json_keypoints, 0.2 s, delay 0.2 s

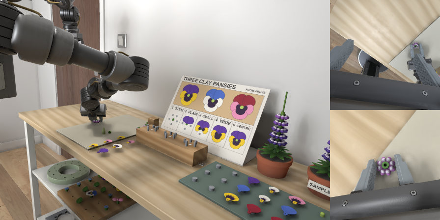R 568 9 28, 56 47 -68, 64 -77 0, 34. L 583 214 316, 0 0 -100, 34 -94 0, 110. Base. Camera -183 -893 399, 81 53 -26, 56 -82 6
{"right": {"points": [500.5, -47.8, 109.4, 550.2, 29.5, 27.6, 585.2, -12.3, 27.5]}, "left": {"points": [583.0, 213.6, 435.7, 604.5, 152.8, 315.4, 560.9, 275.2, 315.9]}, "base": [0.0, 0.0, 0.000]}

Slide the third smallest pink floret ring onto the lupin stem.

{"right": {"points": [502.1, -89.7, 164.0, 555.8, -15.9, 82.3, 586.0, -54.0, 82.2]}, "left": {"points": [582.8, 213.3, 435.8, 604.4, 152.5, 315.6, 560.8, 275.0, 316.1]}}
